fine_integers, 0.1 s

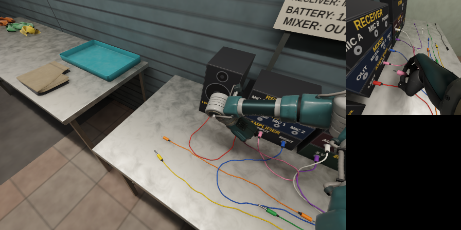R 510 -328 114, 35 -33 -88, -68 -74 0, 2, tips 18 34 106, 18 57 108, 7 45 63, -10 43 55, -22 42 51. Base. Camera 133 -7 652, 67 -3 -74, -5 -100 0
50983,-32818,11362,26825,-10437,6854,192,1791,3438,10574,1837,5744,10792,659,4517,6257,-1016,4297,5543,-2199,4195,5061,0,0,0

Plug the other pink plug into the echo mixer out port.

55149,-32568,10765,27084,-9579,7425,0,1991,4439,10124,2038,4695,10142,661,4488,6320,-1076,4269,5559,-2124,4115,5157,-5,5,-5
